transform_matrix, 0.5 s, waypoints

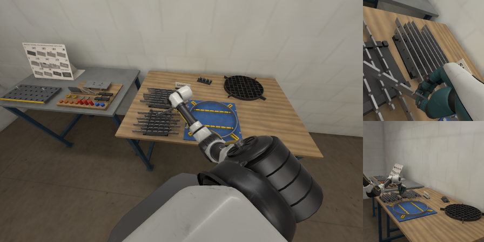R 556 -380 82, 2 1 -100, 99 -16 2, 0, tips 15 39 124, 24 53 125, 7 54 125, -10 43 56, -22 41 51. Base. Head -38 52. Camera 51 -51 698, 48 -38 -79, -62 -79 0
matrix: 0.160 0.987 0.024 0.556 0.987 -0.160 0.006 -0.380 0.010 0.023 -1.000 0.082; gripper: 0.000; thumb: 0.015 0.039 0.124; index: 0.024 0.053 0.125; middle: 0.007 0.054 0.125; ring: -0.010 0.043 0.056; little: -0.022 0.041 0.051
base: 0.000 0.000 0.000
head: -0.664 0.908

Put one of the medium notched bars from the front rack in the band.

matrix: -0.427 0.903 0.040 0.465 0.904 0.426 0.032 -0.458 0.012 0.050 -0.999 0.082; thumb: 0.016 0.052 0.119; index: 0.022 0.046 0.122; middle: 0.006 0.048 0.122; little: -0.021 0.041 0.052
